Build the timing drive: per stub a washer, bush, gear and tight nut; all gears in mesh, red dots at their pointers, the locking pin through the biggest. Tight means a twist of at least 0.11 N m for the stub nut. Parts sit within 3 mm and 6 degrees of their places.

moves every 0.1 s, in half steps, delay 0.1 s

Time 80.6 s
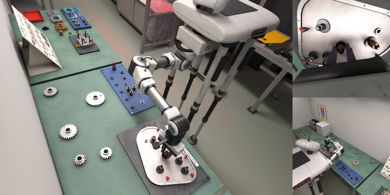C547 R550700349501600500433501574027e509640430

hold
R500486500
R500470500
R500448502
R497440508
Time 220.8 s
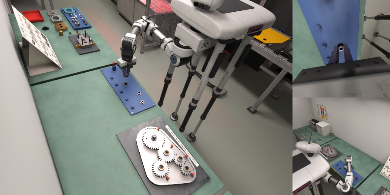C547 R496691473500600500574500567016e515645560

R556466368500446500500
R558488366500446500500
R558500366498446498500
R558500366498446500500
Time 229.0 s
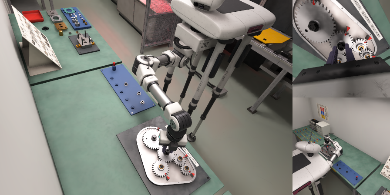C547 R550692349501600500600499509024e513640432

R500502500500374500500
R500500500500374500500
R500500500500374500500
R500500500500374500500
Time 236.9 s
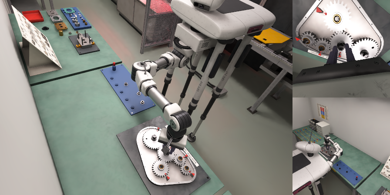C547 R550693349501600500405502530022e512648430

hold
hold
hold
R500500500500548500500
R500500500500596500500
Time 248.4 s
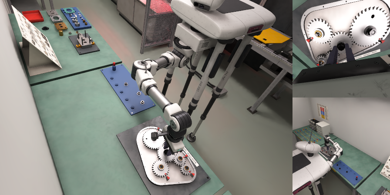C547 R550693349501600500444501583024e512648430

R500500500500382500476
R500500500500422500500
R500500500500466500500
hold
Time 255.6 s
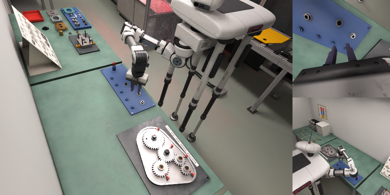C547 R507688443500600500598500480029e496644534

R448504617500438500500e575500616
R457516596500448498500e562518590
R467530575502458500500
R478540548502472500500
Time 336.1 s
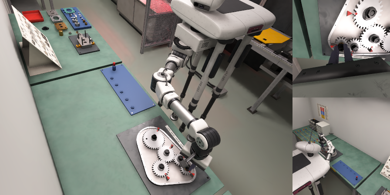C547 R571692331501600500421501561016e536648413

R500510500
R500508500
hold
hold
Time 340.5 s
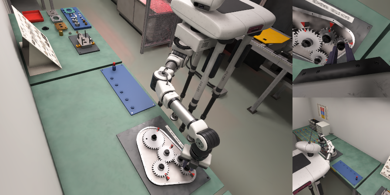C547 R571693331501600500599499484024e536646414

R500500500500374500500
R500500500500374500500
R500500500500374500500
R500500500500374500500e500512496
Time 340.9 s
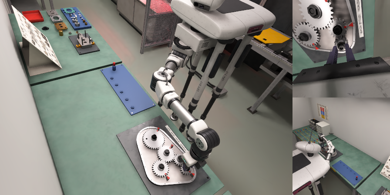C547 R571693331501600500576499565024e536647414

R500500500500374500500
R500502500500374500500
R500500500500374500500
R500500500502374500500
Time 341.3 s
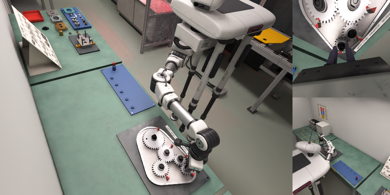C547 R571693331501600500510500600024e536648414

R500500500502374500500
R500500500500374500500
R500500500500372500500
R500500500500380500476
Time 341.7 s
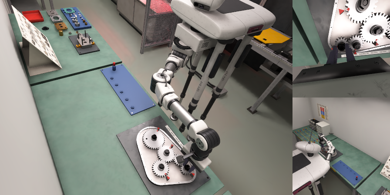C547 R571693331501600500423501563024e536648414

R500500500500422500500
R500500500500468500500
hold
hold
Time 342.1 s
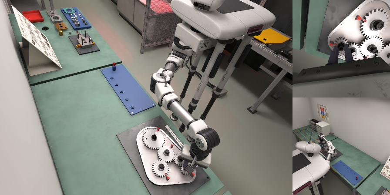C547 R571693331501600499406501533017e536649414

hold
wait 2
R500500500500548500500
R500500500500596500500
R500500500500624500500
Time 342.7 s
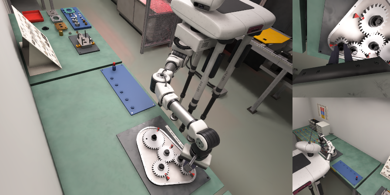C547 R571693331501600500420501560016e536648413

R500500500500626500500
R500500500500626500500
R502500500500626500500
R502500498500626500500
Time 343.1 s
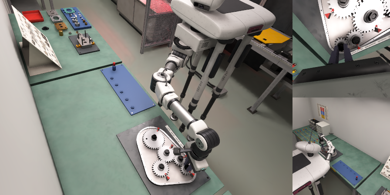C547 R571693331501600500495500600016e536648414

R502500498500626500500e500506502
R500500498498626500500
R500500498498626500500
R500500498500626500500
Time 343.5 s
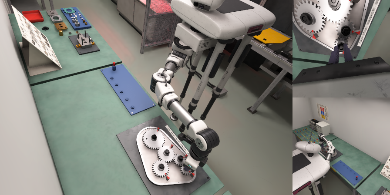C547 R571693332501600501573498569016e536648414

R500500496500626500500
R500500496498626502500
R500500496498626502500
R500500496498628502500
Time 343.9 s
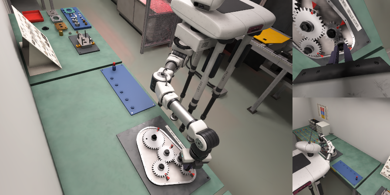C547 R572693332502600501599498489016e536647414

R498500496500628500500
R498500496500626500500
R498500496500626502500
R498500496500626502500
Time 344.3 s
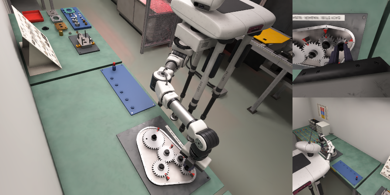C547 R572693332502600501555499417016e536646414

R498500498500626502500
R496500498500626502500
R496500498500628502500
R496500498500628502500
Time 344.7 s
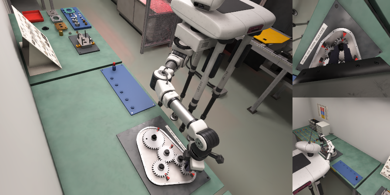C547 R572693331502600500471501404016e536645414

R496500498500618502510
R498500498500578500508
hold
R498500500500506500500
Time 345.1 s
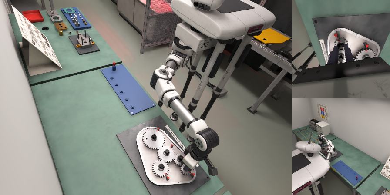C547 R572693331502600500424501434026e536644414

R498500500500492502500
R500500500500452502500
R500500500500406500500
R500500502500380500500
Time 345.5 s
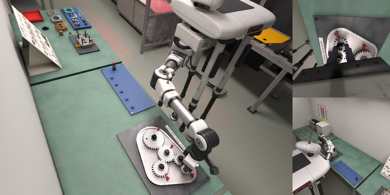C547 R571693331501600500439501421024e536644414

R500500502500374500500
R500500500500374500500
R500500500500374500500
R500500500500374500500
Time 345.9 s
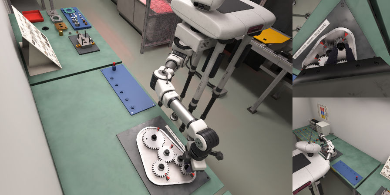C547 R571693331502600500531499405024e536645414

R500500500500372500500
R500500500500374500500
R500500500500374500500
R500500500500374500500
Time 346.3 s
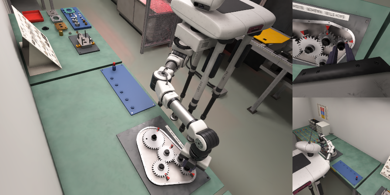C547 R571693331502600500593498463024e536646414

R500500500500374500500
R502500500500374500500
R502500500500374500500
R500500500500374500500
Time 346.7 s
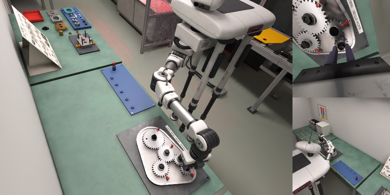C547 R572693331501600500593499538024e536646414

R500502500500374500500e498512500
R500502500500374500500
R500502500500372498500
R498498500500372500500
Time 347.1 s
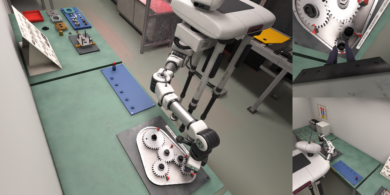C547 R572693331501600500520500598024e536648413

R498498500500374500500
R500500500500374500500
R500500500500374500500
R500500500500374500500
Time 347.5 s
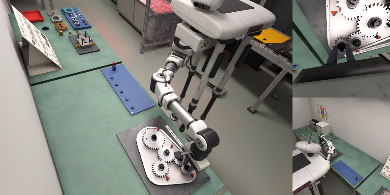C547 R571693331501600500437501578024e536649414

R500500500500382500476
R502500500500422500500
hold
R500500500500494500500
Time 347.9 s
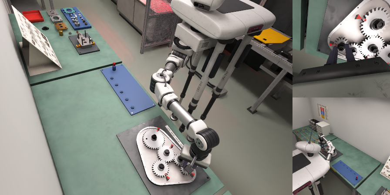C547 R572693331501600499406502533019e536649414

hold
hold
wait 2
R500500500500550500500
R500500500500598500500
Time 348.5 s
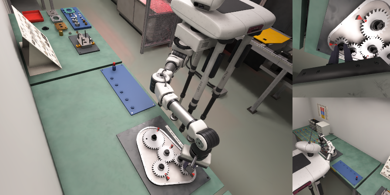C547 R571693331501600499406501534016e536649414

R500500500500624500500
R500500500500624500500
R500500500500626500500
R500500498500626500500
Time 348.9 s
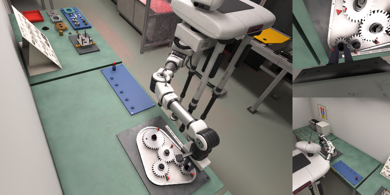C547 R571693331501600500462501593016e536648414

R500500498500628500500e502502500
R500500498500628500500
R500500498500626500500
R500500498500626500500
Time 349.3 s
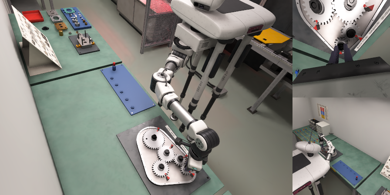C547 R571693331501600500537499593016e536648414

R500500498500626500500
R500500498500626500500
R500500498500626500500
R500500498500626502500
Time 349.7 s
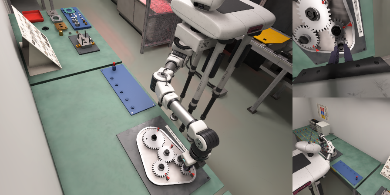C547 R571693332502600501595498532016e536647414

R500500498500628502500
R498500498500628502500
R498500498498626500500
R498500498498626502500e498500500
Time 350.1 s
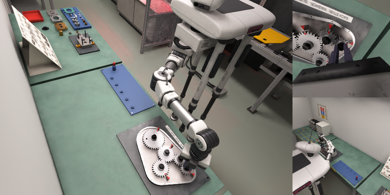C547 R572693332502600501585499447016e536646414

R498500498500626502500
R498500498500626500500
R498500498500626500500
R498500498500628500500
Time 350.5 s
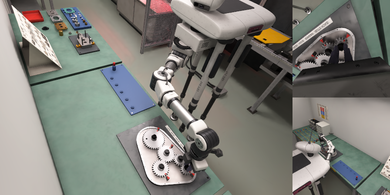C547 R572693331502600500504500400016e536645414

R498500498500628500500
R498500498500618500510
R498500498500578500508
hold
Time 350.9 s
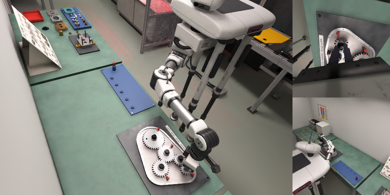C547 R572693331502600500429501430016e536644414

R498500498500506500500
hold
R500500500
R500500502500492500500
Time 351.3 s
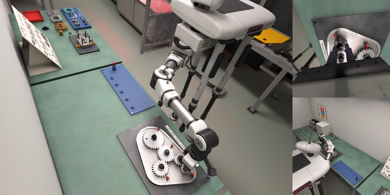C547 R571693331502600500424501435024e536644414

R500500500500452500500
R500500500500406500500
R500500500500380500500
R500500500500374500500
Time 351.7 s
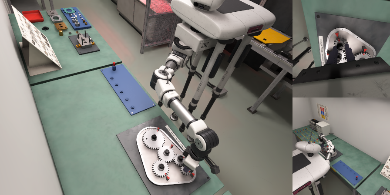C547 R572693331502600500457501410024e536645414

R500500500500374500500
R500502500500374500500
R500500500500374500500
R500500500500374500500
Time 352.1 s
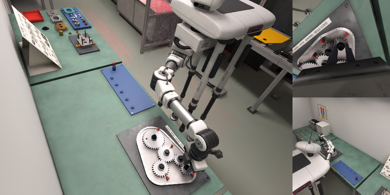C547 R571693331502600500531500405024e536646414

R502500500498374500500
R500500500498374500500
R500500500500372500500
R500500500500372500500
